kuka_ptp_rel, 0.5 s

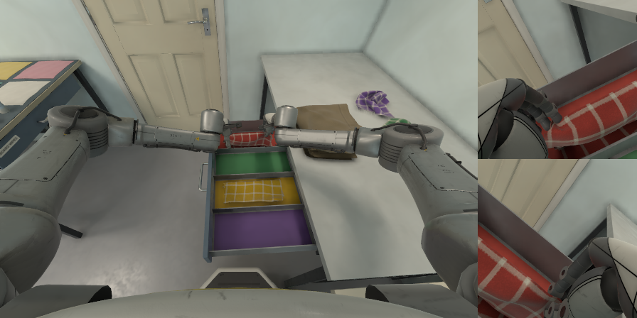R joints 62 41 -83 85 28 -47 76, 768 -136 769, 9 1 -100, 98 15 9, 0, tips 17 43 134, 25 56 136, 6 54 137, -12 51 131. L joints 69 37 -93 93 31 -54 105, 717 42 780, 1 -20 -98, -100 -8 0, 69, tips 12 -8 134, 25 -94 135, 6 -93 135, -11 -94 131. Torso joints 684. Base. Head 0 52. Camera 133 -1 1376, 62 0 -79, 0 -100 0

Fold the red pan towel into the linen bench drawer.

R: PTP_REL {A1 1.63, A2 2.92, A3 0.24, A4 4.64, A5 2.00, A6 -1.25, A7 1.36}
L: PTP_REL {A1 -0.14, A2 3.66, A3 3.65, A4 4.99, A5 1.08, A6 0.30, A7 4.86}
L: GRIP(69.4)
